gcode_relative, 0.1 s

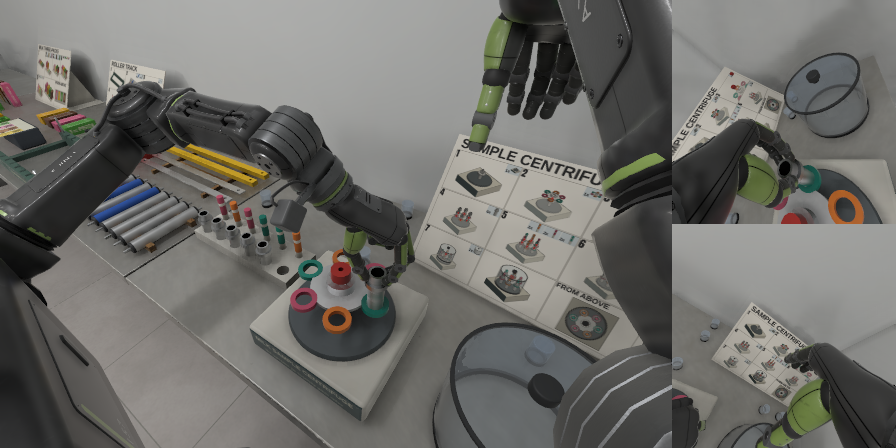R 520 -212 422, 0 0 -100, 100 0 0, 96, tips 15 -12 123, 21 106 124, 4 106 125, -13 107 122, -28 104 102. L 431 -132 206, 3 -3 -100, -60 80 -4, 16, tips 15 -30 124, 24 -61 125, 6 -63 125, -10 -43 56, -22 -42 51. Base. Camera 164 -307 550, 57 54 -62, 67 -74 -3

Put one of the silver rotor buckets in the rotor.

T2 G91 G1 X-0.4 Y-0.4 Z-1.8 A0.0 B0.0 C0.0 S1.2
